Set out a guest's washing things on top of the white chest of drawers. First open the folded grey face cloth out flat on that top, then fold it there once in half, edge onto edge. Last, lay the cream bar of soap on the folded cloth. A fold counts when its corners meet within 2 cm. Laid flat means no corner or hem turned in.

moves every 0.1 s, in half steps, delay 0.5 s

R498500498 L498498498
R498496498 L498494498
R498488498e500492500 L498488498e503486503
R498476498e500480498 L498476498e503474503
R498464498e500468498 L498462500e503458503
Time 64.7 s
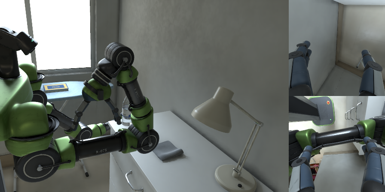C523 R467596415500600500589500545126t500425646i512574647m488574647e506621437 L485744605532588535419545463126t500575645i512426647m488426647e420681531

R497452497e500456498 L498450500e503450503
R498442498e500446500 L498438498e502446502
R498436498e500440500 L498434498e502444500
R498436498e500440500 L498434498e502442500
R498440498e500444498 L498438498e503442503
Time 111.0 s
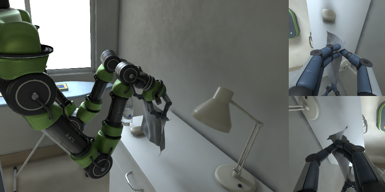C523 R524603453536592518410539479000t500490645i512504647m488505646e463638419 L503603495535592518582460542000t500516644i512501644m488502645e429635481

hold
hold
hold
hold
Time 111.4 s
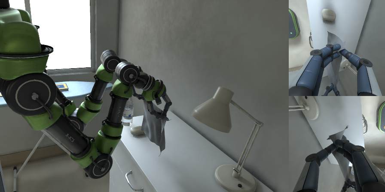C523 R524603453536592518410539479000t500490645i512504647m488505646e463638419 L503603495535592518582460542000t500516644i512501644m488502645e429635481

hold
hold
hold
hold
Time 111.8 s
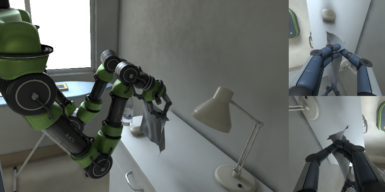C523 R524603453536592518410539479000t500490645i512504647m488505646e463638419 L503603495535592518582460542000t500516644i512501644m488502645e429635481

hold
R496528499500500498500 L496528499502500498500
R496560499501500496500 L496560499503500497500
R503586503 L503586503
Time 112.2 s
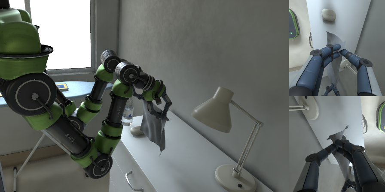C523 R524603453536592518410539479000t500490645i512504647m488505646e463638419 L503603495535592518582460542000t500516644i512501644m488502645e429635481

R515592507 L514592509
R531592517 L531592517
R546590525500502500500 L546592525498500502500
R559586530500502502500 L559586531
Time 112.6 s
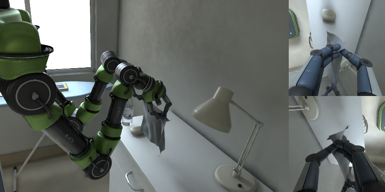C523 R524607453536591518410540479000t500490645i512504647m488505646e460641417 L503607495536591519582460541000t500516644i512501644m488502645e425637481

R568582534499502504500 L567584538497500503500
R572578536499502506500 L571578538497500505500
R576576537499502506500 L573576539497500505500
R577572540499502504500 L577572542
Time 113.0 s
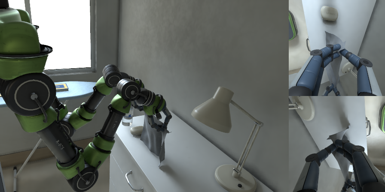C523 R529622456537591518411540480000t500490645i512504647m488505646e451646409 L507622497536591519581459541000t500516644i512501644m488502645e416643484

R579570540 L579570542
R581566541502502500500 L580566544
R581564541 L578564544
R576556537502502498500 L575556539
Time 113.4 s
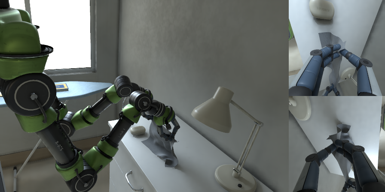C523 R540636462534593516409537480000t500490645i512504647m488505646e452646409 L519636503533593518583463542000t500516644i512501644m488502645e417642486

R568548534 L568550536498498498500
R561540530500502498500 L561542532
R556534527 L553536530498496498500
R550532525500502500500 L547532527498496500500
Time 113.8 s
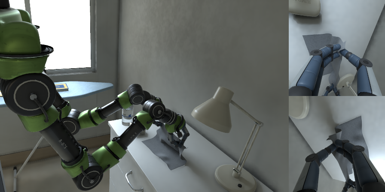C523 R554648468532593516408535481000t500490645i512504647m488505646e458643412 L533648510532593517583464542000t500516644i512501644m488502645e422639489

R544530522499502504500 L544530524498496502500
R535530516495502511500 L533530520493498511500
R525530510490502518500 L524530513490498518500
R513526505486500528500 L512526509485500530500
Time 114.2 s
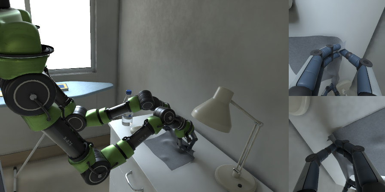C523 R565656474533593516408535482000t500490645i512504647m488506646e463640415 L544656516532593517583464543000t500516644i512501644m488502645e428635491

R503520503482500535500 L503520503482500535500
R498516500479500540500 L498516502479500540500
R495512497479500540500 L494514501479500540500
R495508497485500530500 L494508501485500530500
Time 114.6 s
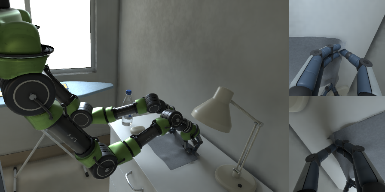C523 R571662477527595514406530482000t500490645i512504647m488506646e470635419 L550662519527595514584469546000t500516644i512501644m488502645e435630493

L494502501492500517500
hold
hold
hold
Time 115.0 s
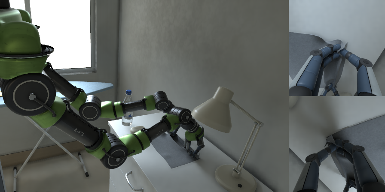C523 R571665477507600503402507480000t500490645i512504647m488506646e479626424 L550666519507600504588493548000t500516644i512501644m488502645e445620496

hold
hold
R502502498t500505497i500496497m500497498 L502498502t500498499i500499500m500501499
R504502499t500495499i500507499m500507500 L503498505t500504501i500488502m500488502
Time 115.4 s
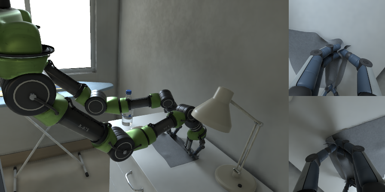C523 R571666477500600500402500479000t500490645i512504647m488506646e482623426 L550666519499600500588500548000t500516644i512501645m488502645e449616497

R508502500t500484501i500519500m500518501 L507498506t500511501i500478502m500480501
R508500502t500481501i500522500m500520501 L507496506t500513502i500478502m500475501
R508498502t500484501i500518501m500517501 L507496504t500512501i500481500m500479500
R508498502t500490500i500510500m500512500 L505498503t500509501i500488500
R508498502t500497500m500508499 L507498506i500492500
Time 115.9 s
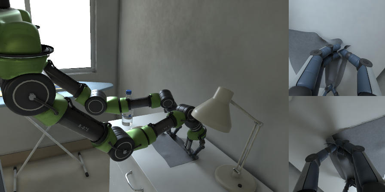C523 R571666477499600500402499479000t500490644i512505646m488508646e483623426 L550667519499600500588501548000t500516644i512498645m488500645e449615498

R508498502i500503500 L507498506i500497500
R508498502t500501500m500499500 L507498506t500501500
R508498502t500503499i500498499 L505498503t500498500i500502500m500502500
R506498501t500506499i500494499m500494500 L505498503t500494498i500505499m500504499
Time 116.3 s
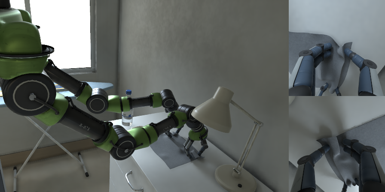C523 R573666477499600500402499480039t500471646i512526647m488527647e484621427 L551666520499600500588501548037t500530645i512475646m488474646e450613498

R506494501t500507498i500493499m500494499 L503494503t500492498i500506499m500506499
R502472500t500506499i500494499m500495499 L502472502t500499500i500498500m500498500
R496446499t500496501i500504501m500502501 L496446499i500496501
R481430492m500503501 L479430491m500496501
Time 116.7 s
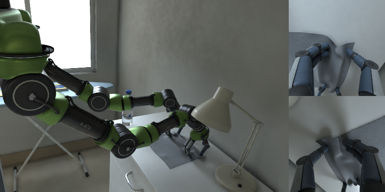C523 R575666478500600500402499480041t500471645i512528646m488530646e485620427 L553666521499600500588501548042t500531645i512472646m488472646e452611499

R461428483 L459430483t500502501
R435442469 L433444469500502500500
R413456458 L413456460
R403468450 L399466455500504502500
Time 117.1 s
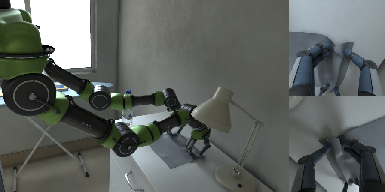C523 R576663478500600500402500480030t500477644i512523646m488525646e486619427 L554663521499600500588501548036t500527645i512474646m488474646e453610499

R399472449 L396470452500504502500
R408476453 L405474456
R422480462 L420480464
R450488475498498502500 L448488478500502502500
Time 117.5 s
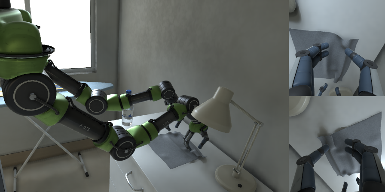C523 R568653474500600500402500480039t500471645i512528647m488528647e481625425 L546653517500600500588500547040t500529646i512472647m488472647e446619497

R474494488
L491498496
hold
hold
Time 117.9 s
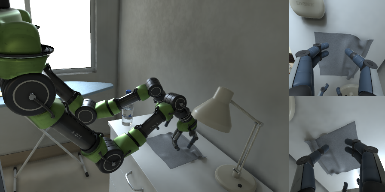C523 R552648466501600500402501480039t500471645i512528647m488528647e471634419 L530649510500600500589500546040t500529646i512472647m488472647e436629493

hold
hold
hold
R496498501
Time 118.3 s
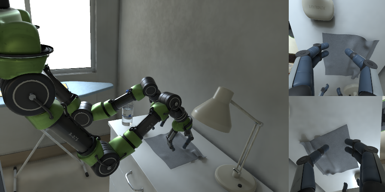C523 R549648464500600499402500479039t500471645i512528647m488528647e470635419 L527648509499600500589501545040t500529646i512472647m488472647e434631493

hold
hold
hold
R516506510t500496500i500504500m500504500 L519506508500496500500t500504500i500496500m500496500
R536514520500502500500t500487500i500512500m500513500 L539514517500494500500t500512500i500487500m500488500
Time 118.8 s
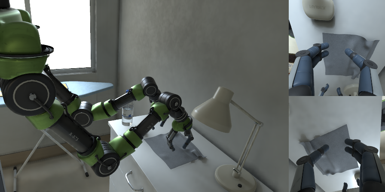C523 R549648464500600499402500479039t500471645i512528647m488528647e470635419 L527648509499600500589501545040t500529646i512472647m488472647e434631493

R559522531t500484500i500515500m500516500 L562522526500492500500t500515500i500485500m500485500
R570528536t500488500i500512500m500512500 L575528531500490500500i500488500m500488500
R573530539 L581530532500488498500
R573530541 L581530532500488498500
R567532538 L575530531500488498500
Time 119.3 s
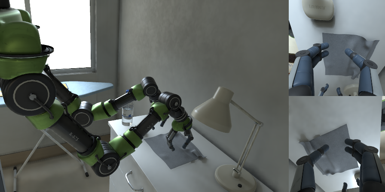C523 R550648465500600499402500479043t500469645i512530647m488530647e471634420 L528649510499600500589501546044t500531646i512470647m488470647e436629493

R558536533 L567534529500490498500
R538540521 L547540521
R520542511 L524544511
R505536503 L507538504
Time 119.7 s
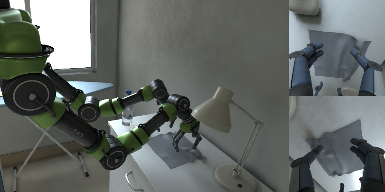C523 R562653471499600499402499480070t500455646i512543647m488543647e479627424 L541654514498600500586502551070t500544646i512457647m488457647e445620495

R498528500 L500528500
R496520499 L496520499
R496516499 L496518499
R498512500
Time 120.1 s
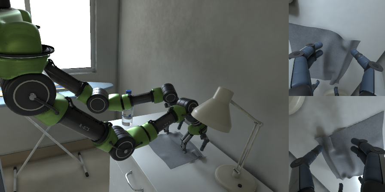C523 R572660476499600499402499480071t500455645i512544647m488543647e484621427 L552660519498600500583502555071t500545646i512456647m488456647e452611497

hold
hold
hold
hold
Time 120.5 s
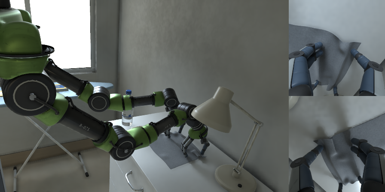C523 R572665477500600499402499480071t500455645i512544647m488543647e483622426 L552665519499600500583501556071t500545646i512456647m488456647e452611497

hold
hold
L496498501
hold
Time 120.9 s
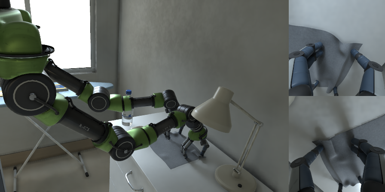C523 R572666477500600499402500480071t500455645i512544647m488543647e483622426 L553666519499600500583501556071t500545646i512456647m488456647e452611497

hold
L496498501
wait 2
L496500499
R498500500 L496502499
R498502500 L496504499
R498504500 L496504499
R496506499
R498506500500502500500
L498504502
